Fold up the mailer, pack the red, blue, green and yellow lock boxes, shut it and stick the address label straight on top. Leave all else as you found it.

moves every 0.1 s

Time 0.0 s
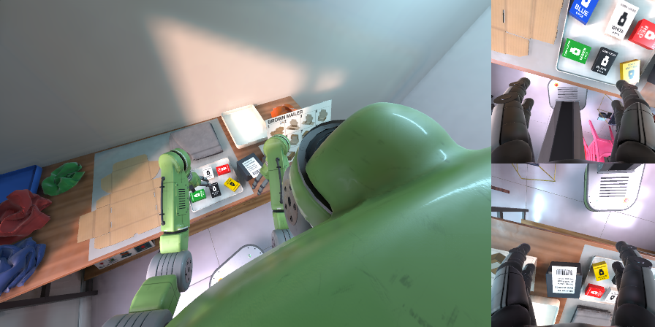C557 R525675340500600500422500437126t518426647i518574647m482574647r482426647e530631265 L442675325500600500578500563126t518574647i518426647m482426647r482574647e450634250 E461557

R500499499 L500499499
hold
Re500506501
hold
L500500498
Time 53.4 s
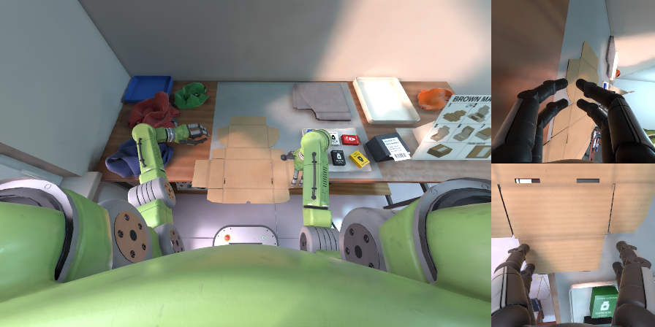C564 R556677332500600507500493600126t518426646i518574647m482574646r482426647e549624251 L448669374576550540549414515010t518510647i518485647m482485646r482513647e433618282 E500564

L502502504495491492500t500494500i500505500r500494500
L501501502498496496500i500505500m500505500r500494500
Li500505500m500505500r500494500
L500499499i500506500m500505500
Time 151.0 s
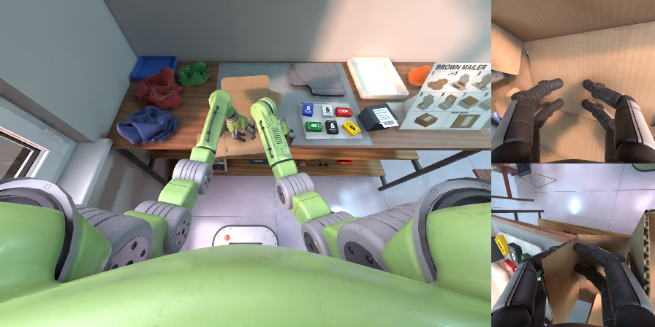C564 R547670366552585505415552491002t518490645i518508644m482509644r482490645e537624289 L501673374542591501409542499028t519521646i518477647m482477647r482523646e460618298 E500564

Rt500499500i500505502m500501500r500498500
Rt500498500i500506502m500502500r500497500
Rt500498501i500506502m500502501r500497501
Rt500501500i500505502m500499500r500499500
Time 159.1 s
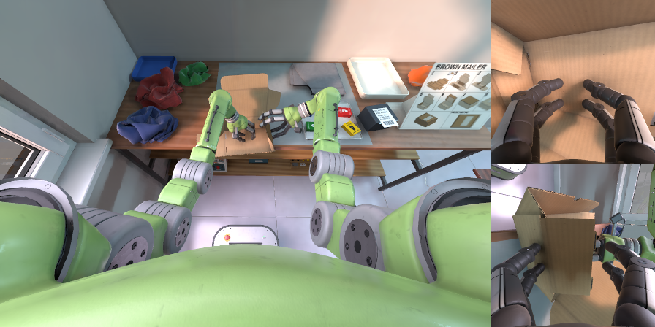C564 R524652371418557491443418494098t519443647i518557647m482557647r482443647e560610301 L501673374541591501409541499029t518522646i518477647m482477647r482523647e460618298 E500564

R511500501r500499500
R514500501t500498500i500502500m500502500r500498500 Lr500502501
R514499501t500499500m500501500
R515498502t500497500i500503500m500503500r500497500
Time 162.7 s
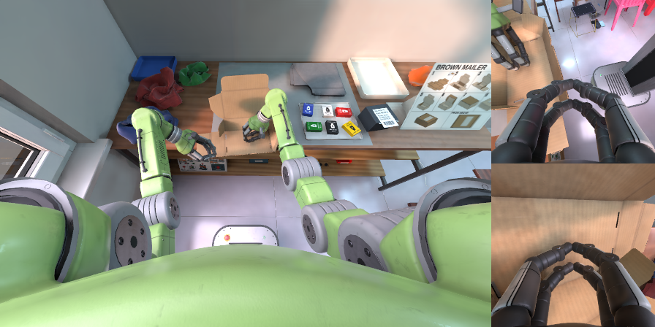C564 R502674373457590495410457491000t519493647i518504647m482506647r482494647e541617300 L462654336568573492479509403000t518504645i518496646m482495646r482504646e444608268 E500564

R501506499t500533476i500455461m500454460r500546460 L494509486489487497500
R500507499i500455461m500454460r500546460 L495509486489487497500
R500508498 L495511487490488497500
R500508498 L497518492494492498500
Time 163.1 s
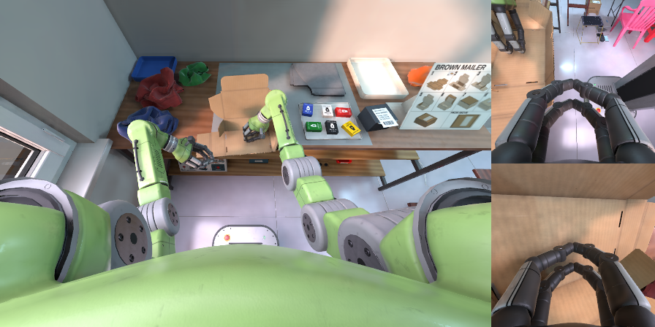C564 R502675374457590496410457491000t519496644i518504646m482505646r482496646e541617301 L460657332572569494496495400000t518504645i518496646m482495646r482504646e443608264 E500564

Rt499530479 L500525497
L503528499
L503527499
L502517498
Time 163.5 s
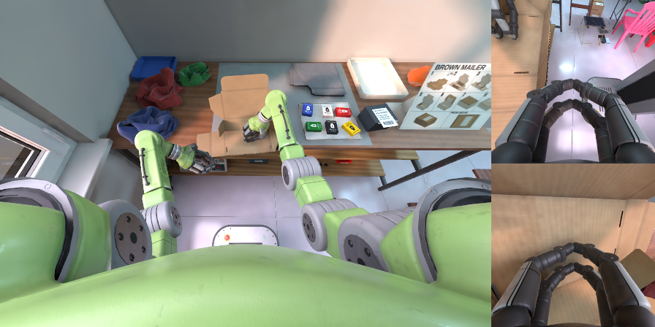C564 R502676374457590496410457491000t519496644i518505646m482505647r482496646e541617301 L460668331574567494500491400000t518504645i518496646m482495646r482504646e444614264 E500564

Le500509499
L500500500
hold
L501500501
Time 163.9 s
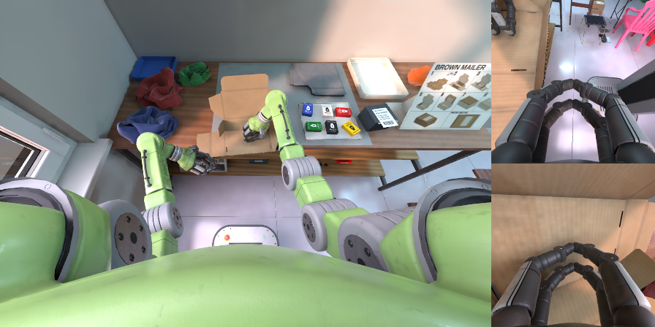C564 R502676375457590496410457491000t519496644i518505646m482505647r482496646e541617301 L461670331574568495501492400000t518504645i518496646m482495646r482504646e444615264 E500564

R499508498 L502501506
R499509498 L504501511
L505501515
R499510498 L505501515
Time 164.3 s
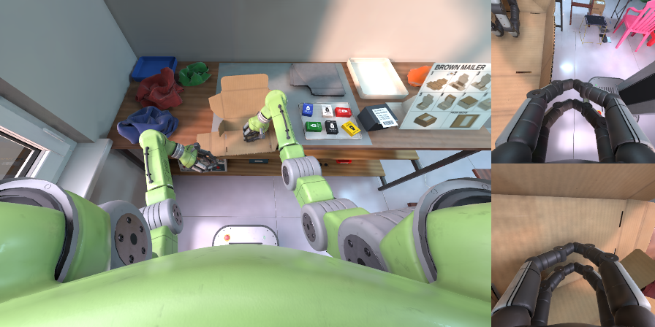C564 R502676375457590497410457491000t519496644i518505646m482505647r482497646e540617301 L462671335574568495500492400000t518504645i518496646m482495646r482504646e443616267 E500564

L503501515i500544462
L503501515
L502500516
L502500516
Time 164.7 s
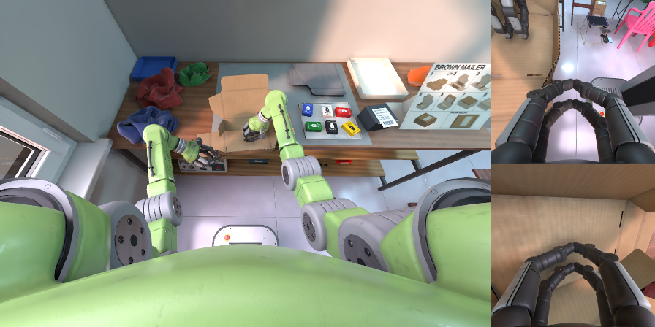C564 R502676375457590497410457491000t519496644i518505646m482505647r482497646e541617302 L463671341574567495500492400000t518504645i518496646m482495646r482504646e442616273 E500564

L503499517
L505498516
L505497516
L505498516
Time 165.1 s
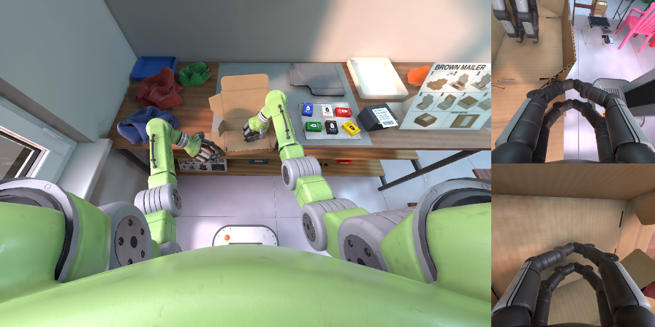C564 R502676375457590496410457491000t519496644i518505646m482505647r482497646e541617301 L465670346574567495500492400000t518504645i518496646m482495646r482504646e441615278 E500564

L507498516
L510498515
L512498515
L513498514
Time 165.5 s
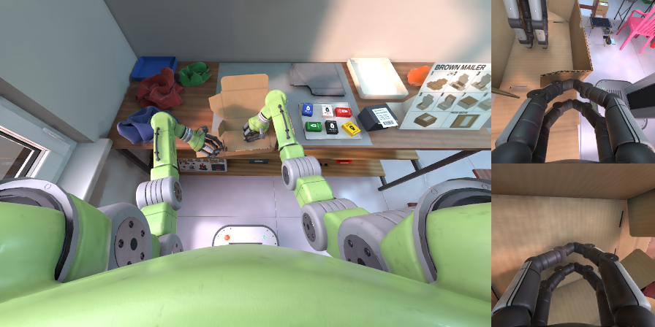C564 R502676375457590497410457491000t519496644i518505646m482505647r482497646e541617301 L468670353574568494500492400000t518504645i518496646m482495646r482504646e441614283 E500564

L513498511502498499500
L514498508504496497500t500470480i500542466m500542466r500458465
L514499505505494496500t501470479i500543465m500543465r500457464
L514499505505495497500t501469477i500544462m500544462r500455461
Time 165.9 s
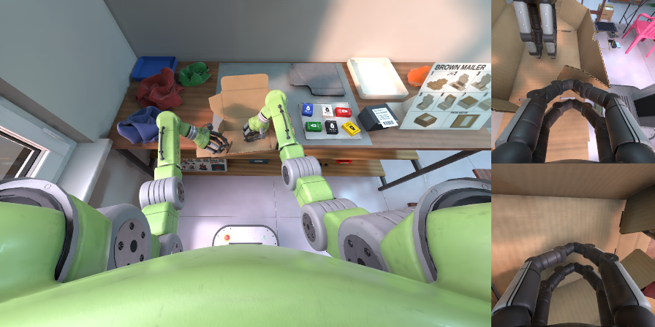C564 R502676375457590496410457491000t519496644i518505646m482505647r482497646e540617301 L474669357576565501505496400000t518504645i518496646m482495646r482504646e443615282 E500564

L513500504503497498500
L511500502
hold
L502500500
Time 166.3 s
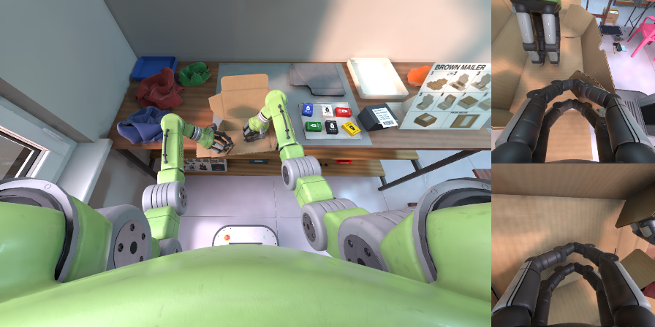C564 R502676375457590496410457491000t519496644i518505646m482505647r482497646e540617301 L478668358577564505507499400000t519504645i518495646m482495646r482504646e444617280 E500564

hold
hold
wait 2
L500501501
L500502502
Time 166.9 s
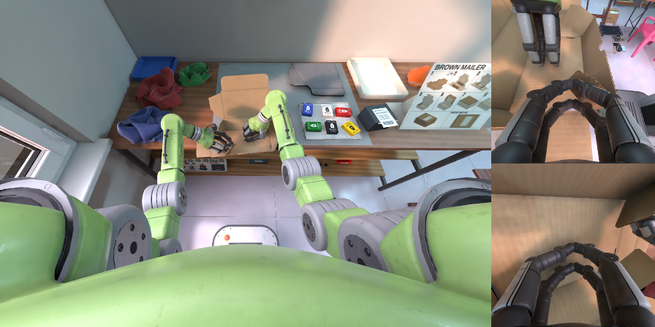C564 R502676375457590496410457491000t519496644i518505646m482505647r482497646e540617301 L478668358577564505507499400000t519504645i518495646m482495646r482504646e444617280 E500564

hold
hold
hold
L497495503
L493490505
